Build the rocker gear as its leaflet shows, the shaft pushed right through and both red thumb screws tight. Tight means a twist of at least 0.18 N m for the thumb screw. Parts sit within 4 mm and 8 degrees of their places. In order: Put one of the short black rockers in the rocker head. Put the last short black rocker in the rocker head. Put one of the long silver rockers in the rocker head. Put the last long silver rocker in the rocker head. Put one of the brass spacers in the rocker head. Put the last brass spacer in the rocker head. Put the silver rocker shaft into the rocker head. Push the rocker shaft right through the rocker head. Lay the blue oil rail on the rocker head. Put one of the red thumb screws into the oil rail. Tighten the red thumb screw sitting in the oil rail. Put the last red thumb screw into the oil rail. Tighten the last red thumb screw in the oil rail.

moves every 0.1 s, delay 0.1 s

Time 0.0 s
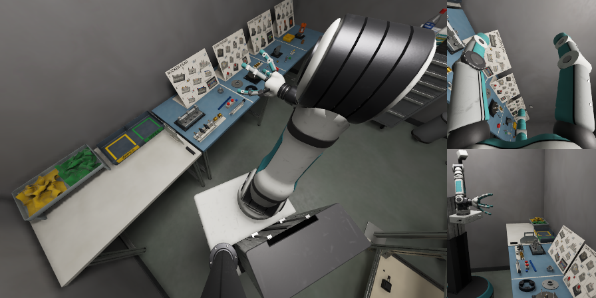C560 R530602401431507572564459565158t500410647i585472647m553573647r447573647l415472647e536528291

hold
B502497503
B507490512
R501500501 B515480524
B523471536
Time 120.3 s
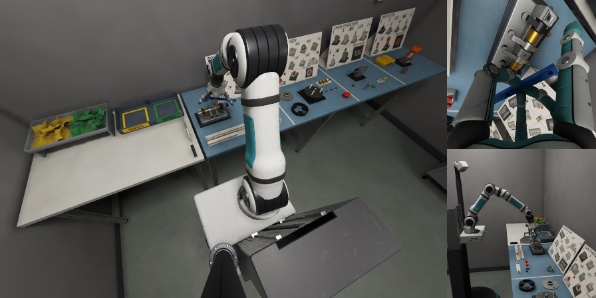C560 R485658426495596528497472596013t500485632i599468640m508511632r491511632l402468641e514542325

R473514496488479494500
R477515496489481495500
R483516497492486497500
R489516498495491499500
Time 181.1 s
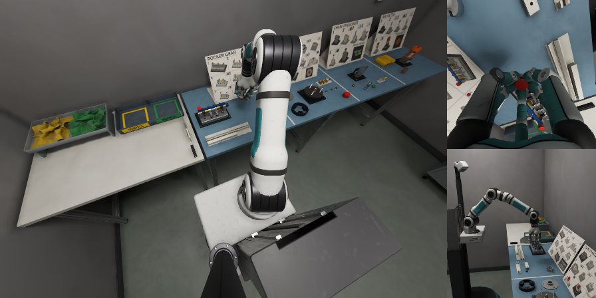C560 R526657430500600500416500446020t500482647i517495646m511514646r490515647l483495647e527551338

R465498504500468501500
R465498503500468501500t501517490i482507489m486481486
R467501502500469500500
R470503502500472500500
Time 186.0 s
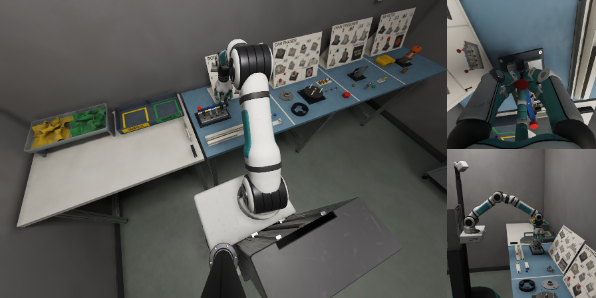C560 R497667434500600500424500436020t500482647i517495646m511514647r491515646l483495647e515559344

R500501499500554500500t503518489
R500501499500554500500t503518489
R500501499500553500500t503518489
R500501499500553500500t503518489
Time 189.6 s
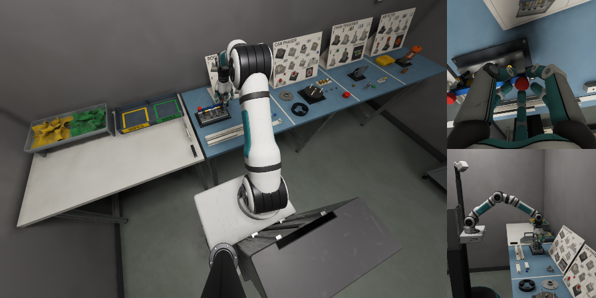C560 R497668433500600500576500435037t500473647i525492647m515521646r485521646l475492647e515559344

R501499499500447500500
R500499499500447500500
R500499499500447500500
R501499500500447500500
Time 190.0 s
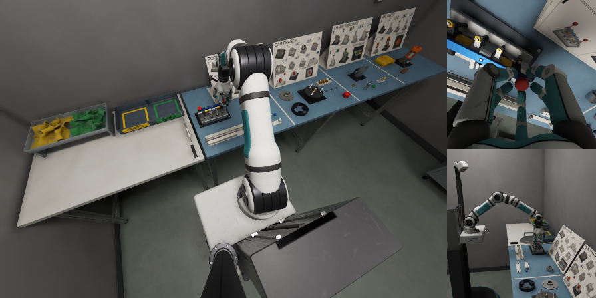C560 R497668433500600500600500508037t500473647i525492647m515521646r485521646l475492647e515559344

R501499499500447500500
R501499499500447500500
R500499499500447500500
R501500499500447500500
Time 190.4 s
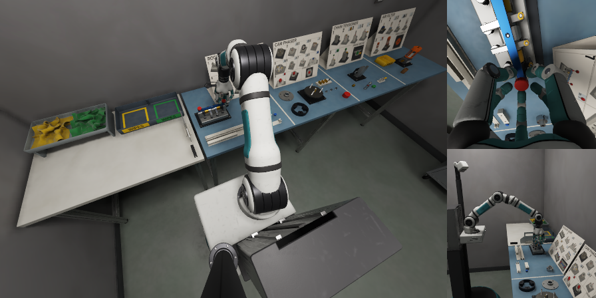C560 R497667433500600500564500577037t500473647i525492647m515521646r485521646l475492647e515559344

R501500499500447500500
R501499499500447499500
R500499500500447499500
R500499500500447500500
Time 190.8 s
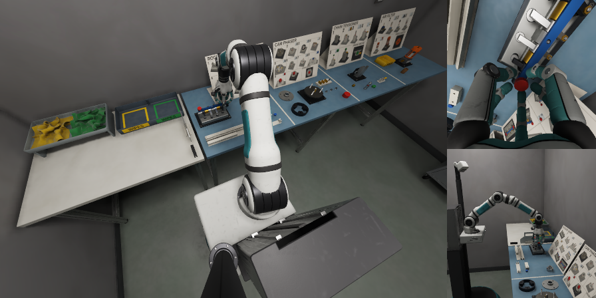C560 R498668433500600500491500600037t500473647i525492647m515521646r485521646l475492647e515559344

R501499499500447500500
R501499499500447500500
R501499499500447500500
R501499499500447500500
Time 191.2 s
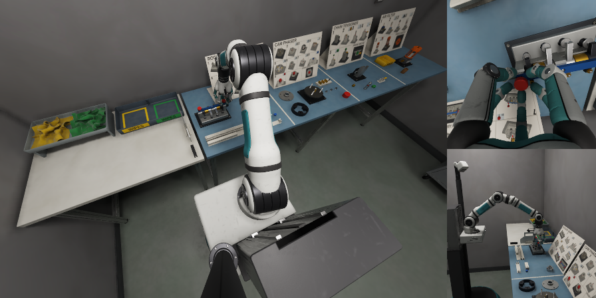C560 R497668433500600500423500563037t500473647i525492647m515521646r485521646l475492647e515559344

R501499499500446500500
R500499499500446500500
R500499499500447500500
R500499499500447500500
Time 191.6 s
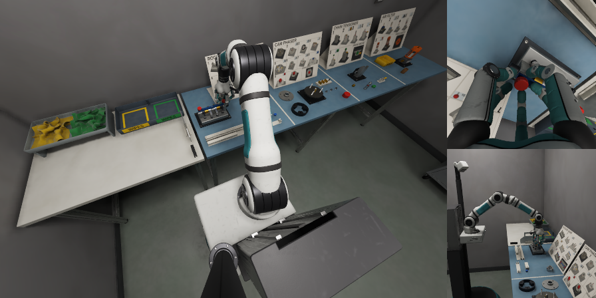C560 R497668433500600500401500489037t500473647i525492647m515521646r485521646l475492647e515559344

R501499499500447500500
R501499499500447500500
R501499499501447500500t500503500i497501500m499498501r501498501l503501500
R501499500501448500500t500505500i495501500m498497501r502496501l505501500
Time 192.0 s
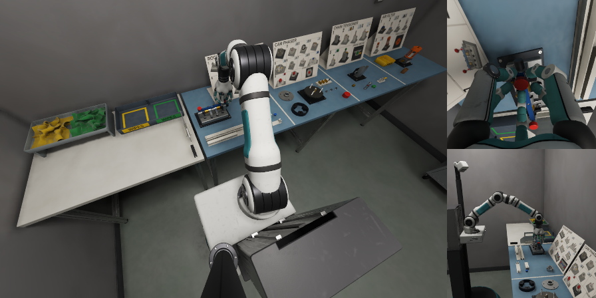C560 R497668433500600499438500421037t500473647i525492647m515521646r485521646l475492647e515559344

R501499499500457500500t500505500i494501500m497496500r502496500l505501500
R500499499500476500500t500505500i494501500m496495500r503495500l505501500
R500499499500497500500t500505500i494502500m497495500r504495500l505502500
R501499499500514500500t500505500i499501500m497495500l505502500
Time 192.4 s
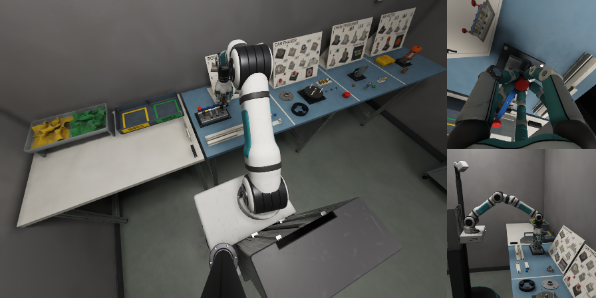C560 R497668433500600500493500400027t500479647i520493647m512517647r487518647l480493647e515559344

R501499499500528500500t500500499i499500499m499499500r504495500l506502500
R501500499500541500500t500505497i491503495m495493496r504493496l507502496
R501500499500549500500t500512493i482506490m489486490r509487490l515504490
R501500499500552500500t500518491i475509485m485481485r513481485l522506485
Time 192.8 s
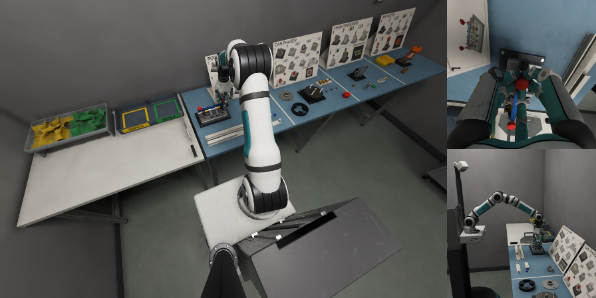C560 R497667433500600500457500410022t500480647i519493647m512515648r490515648l483495648e515559344

R501499499500553500500m485481485
R500499499500553500500l522506486
R500499499500553500500t500516491
R500499499500552500500m487481486
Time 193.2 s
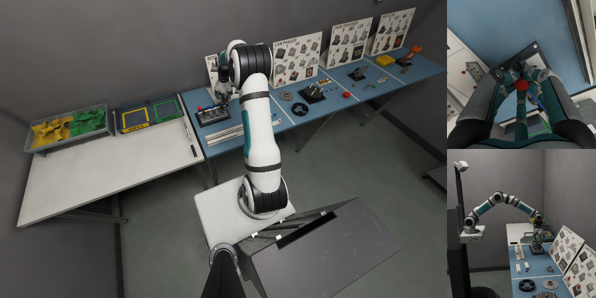C560 R498668433500600500403500476020t500482647i517494647m510514647r490514647l483495646e515559344

R500499499500552500500
R500499499501553501500
R500499499501553501500
R500499499500553500500
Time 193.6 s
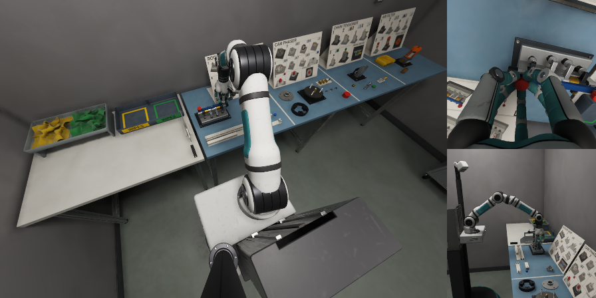C560 R497668433500600500410500543020t500482647i517494647m510514647r490514647l483495646e515559344

R500499499500553500500
R500499499500552500500
R500499499500552501500l523505486
R500499499500553501500
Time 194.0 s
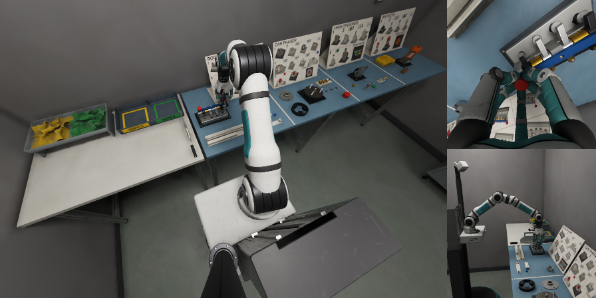C560 R498668433501600500466500594020t500482646i517494647m510514647r490514647l483495647e515559344

R500499499501553500500
R499499499501552500500
R499498499500552500500
R500498499500553500500i478507486r514481485
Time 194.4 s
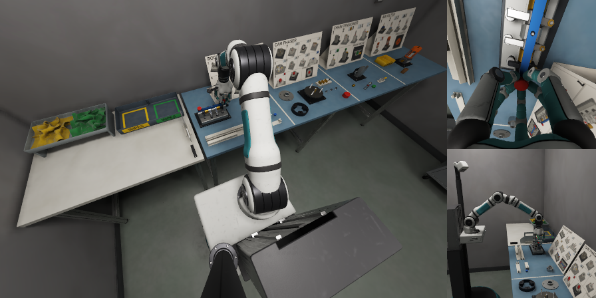C560 R498668433500600500542500591020t500482646i517494647m510514647r489514647l483495647e515559344

R500499499501553500500
R500499499501553500500
R499499499500553501500
R499499499500552501500
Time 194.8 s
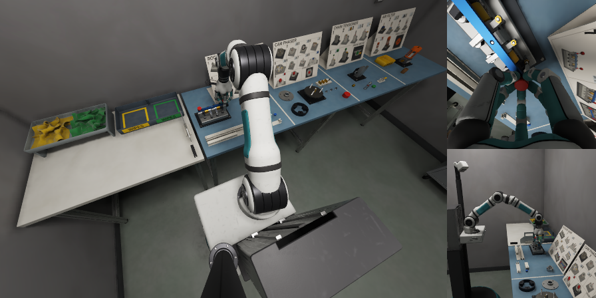C560 R498668433500600500594500534020t500482646i517494647m510515647r490514647l483495646e515559344

R500499499500552500500
R500498499500553500500
R500499500500553500500
R500499500501551500500t500512494i483505491m490485491r510485490l518503490
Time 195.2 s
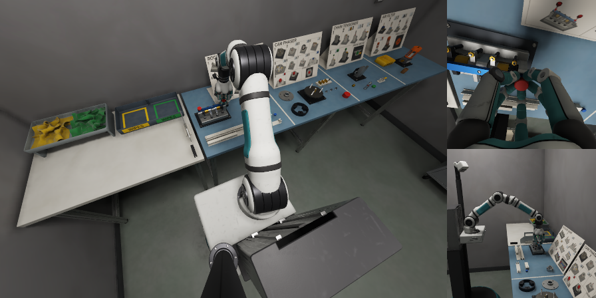C560 R498668433500600500591500458020t500482646i517494647m511514647r490514647l483495646e515559344

R500498499501542500500t500504498i494502497m496495497r504495497l506501497
R500499499500531500500t500499500i501500500m500500499r500501500l499500500
R500499500500517500500m500501500
R500499500500506500500t500499500r499500500
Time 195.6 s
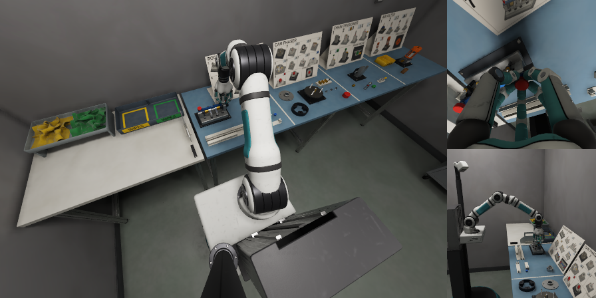C560 R497668433500600500546500411023t500480647i519494647m512516647r489516647l482495647e515559344

Ri500500499m500500499r499500499l500499499
Rt500497499i502499499m501502499r498501499l498498499
Rt500494500i506498499m503505499r495505499l493497500
Rt500495500m504506499
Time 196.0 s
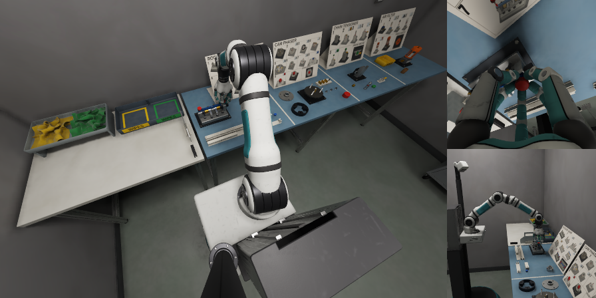C560 R497668433500600500544500410026t500479647i520494647m513517647r488517647l481494646e515559344

R501499499500492500500m502503500l496498500
R501499499500472500500i501500500r499501500l499499500
R501499499500456500500
R501499499500449500500
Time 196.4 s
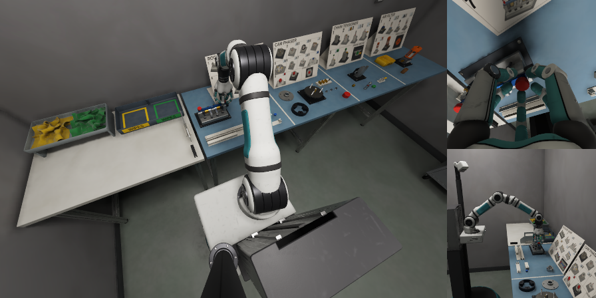C560 R497668433500600500560500420037t500474647i525492646m516522646r484521646l475492646e515559344

R501499499500447500500
R501499499500447500500
R501499499500447500500
R501499499500447500500
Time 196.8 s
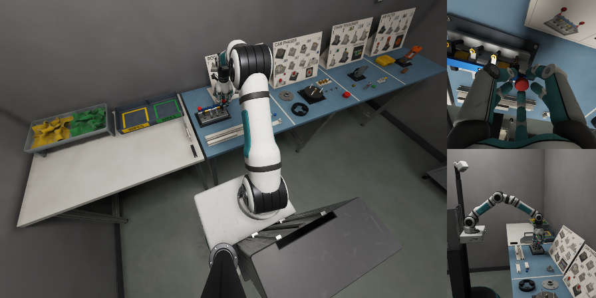C560 R497668433500600500599500484036t500474647i525492646m515521646r484521646l475492646e515559344

R501499499500447500500
R500499499500447500500
R500499499500447500500
R500499499500447500500
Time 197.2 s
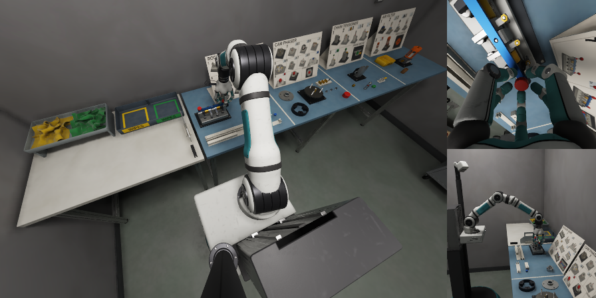C560 R497668433500600500581500559036t500474647i525492646m515521646r484521646l475492646e515559344

R501499500500447500500
R501499500500447500500
R501499499500447500500
R501499499500447500500
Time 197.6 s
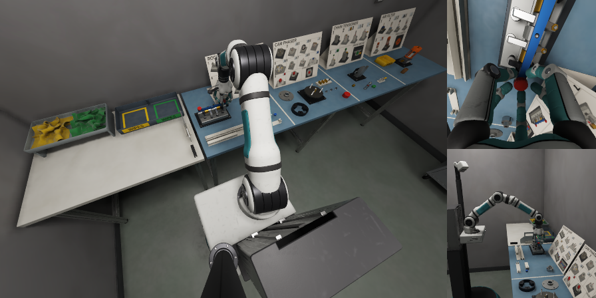C560 R497668433500600500514500599036t500474647i525492646m515521646r484521646l475492646e515559344

R501499499500447500500
R501499499500446499500
R500499499500446499500
R500499499500447500500
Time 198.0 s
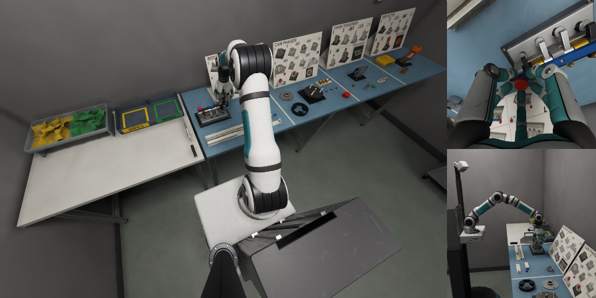C560 R498668433500600500439500579036t500474647i525492646m515521646r484521646l475492646e515559344

R501499499500447500500
R501499499500447500500
R500499499500447500500
R500500499500447500500
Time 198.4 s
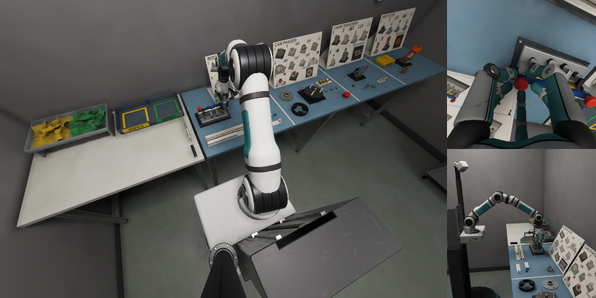C560 R497668433500600500401500512036t500474647i525492646m515521646r484521646l475492646e515559344

R501499499500447500500
R501499500500447500500
R501499500500447500500
R501499499500447500500t500502500i499500500m499499500r501499500l501501500
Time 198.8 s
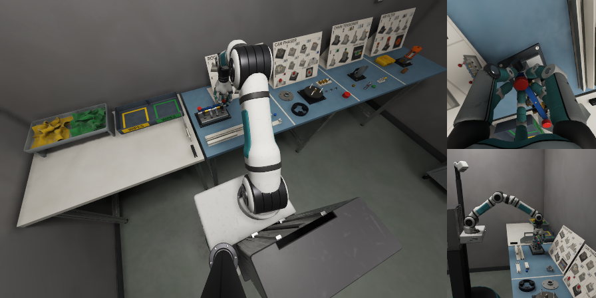C560 R497668433500600500428500431036t500474647i525492646m515521646r484521646l475492646e515559344

R501499499501448500500t500505500i496501500m497496500r503497500l504502500
R500499499501453500500
R500499499500472500500t500505500i496501500m497496500r503497500l505501500
R501499499500493500500t500505500i496501500m497496500r502496500l505501500
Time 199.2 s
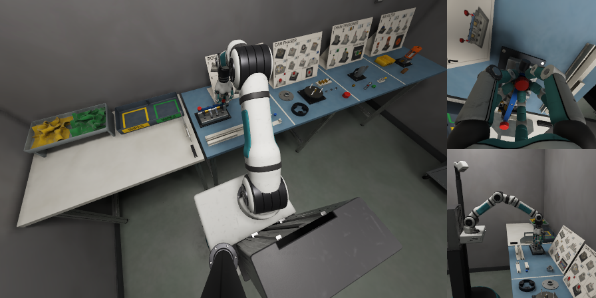C560 R497668433500600500485500401030t500478647i522493646m513519647r486519646l478493647e515559344

R501499499500511500500t500505500i496501500m497496500r502496500l505501500
R501499499500525500500t500499500i496501500m500499500r502496500l505502500
R501500499500539500500t500499499i501500500r503496500l505502500
R501500499500548500500t500506498i496502498m496495497r503497498l505502498
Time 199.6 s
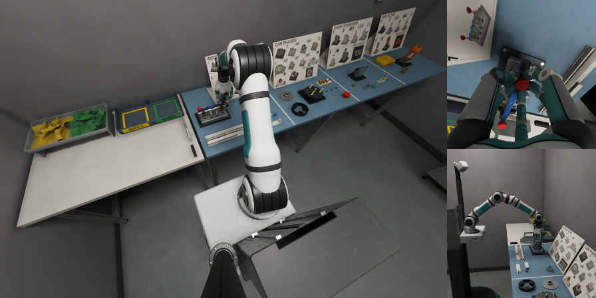C560 R497668433500600500475500403023t500481648i519493647m512516647r488516647l482494647e515559344

R501500499500552500500t500512495i487505493m490488493r507490493l513504492
R501500499500553500500t500517491i479508487m486482487r511483487l521506486
R500499498500553501500t500518490i478508486m486480486r512482486l522506485
R500499498500552501500
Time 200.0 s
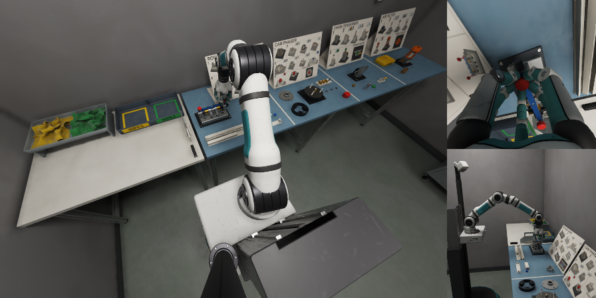C560 R498668433500600500416500446020t500482647i518493646m511515647r490514646l484495647e515559344

R500499498500552500500r512483487
R500499498500553500500
R500499498500553500500
R500499498500553501500
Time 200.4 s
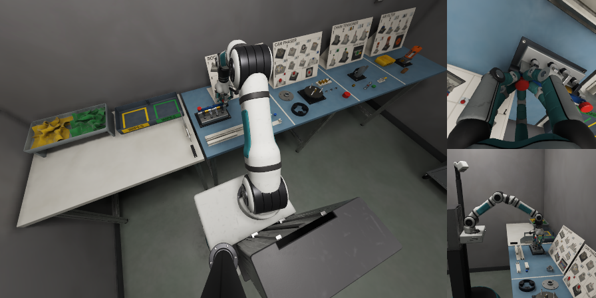C560 R498668433500600500405500530020t500482647i518493646m511515646r490514646l484495646e515559344

R499499499500552501500
R499499499500552500500
R499499499500553500500
R499499499500553500500
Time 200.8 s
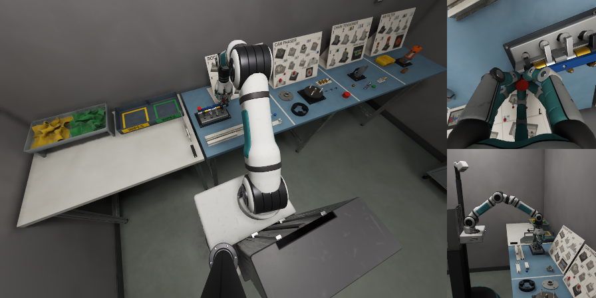C560 R498668433500600500445500583020t500482647i518493646m511515646r490514646l484495646e515559344

R499499499500553501500
R499499499501552501500
R499499499501552500500
R499499499500553500500
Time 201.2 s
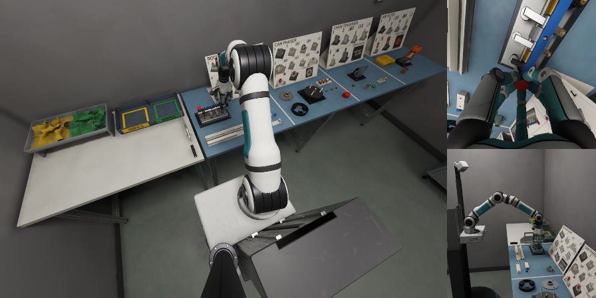C560 R498668433500600500520500598020t500483647i518493646m511515646r490514646l484495646e515559344

R499499500500553500500
R499499500501552500500
R499499500501552500500
R500499500501553501500
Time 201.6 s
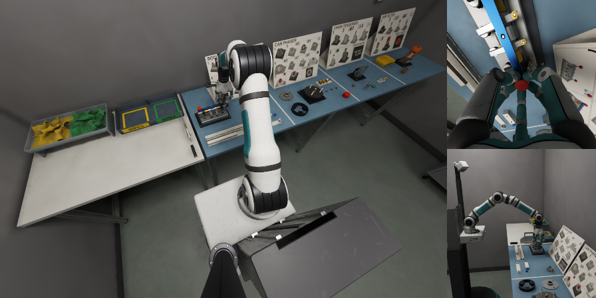C560 R498668433501600500583500555020t500483647i518494646m511515646r490514646l484496646e515559344

R500499500500553501500t500517490i480508488m487480486l521506487
R500499500500553500500
R500499500500552500500
R500499500501552500500
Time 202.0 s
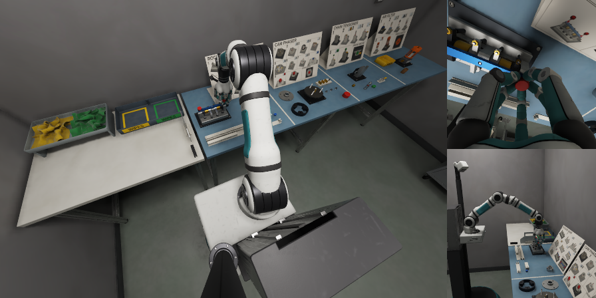C560 R497668433500600500598500480020t500483647i518494646m511515647r490515646l484496646e515559344

R500499500501552500500t500515492i482506490m489482488r510485490l518505489
R501499499500544500500t500506497i492503496m495492496r504493496l508502496
R501499499500534500500t500499500i500501500m499500500r499500500l499500500
R501499499500520500500i501500500m500501500
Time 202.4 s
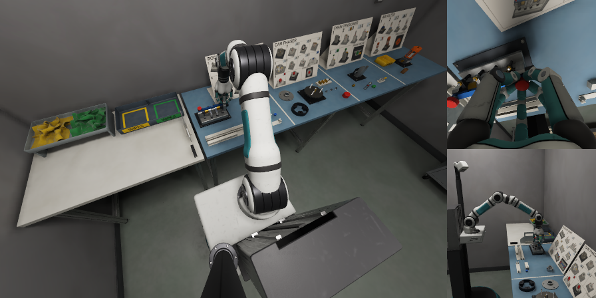C560 R497668433500600500560500420020t500482647i518493646m511515647r490515646l483496646e515559344

Rr500501500
R501499499500501500500t500500499i500500499m500500499l500500499
Rt500498499i502500499m501501499r499502499l498499499
Rt500494499i506498499m504505499r496505499l494497499
